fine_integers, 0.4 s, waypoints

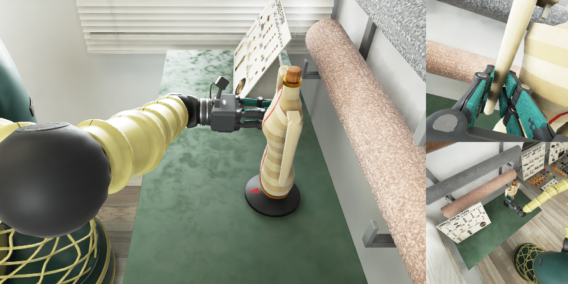R 752 -360 199, 93 -35 -3, -36 -93 -1, 19. Base. Camera 374 -929 698, 28 70 -66, 93 -36 1
75167,-36016,19917,20547,-3824,20004,1885,0,0,0

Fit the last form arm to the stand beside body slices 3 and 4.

75117,-36120,19444,20546,-3824,20000,943,-13,4,2
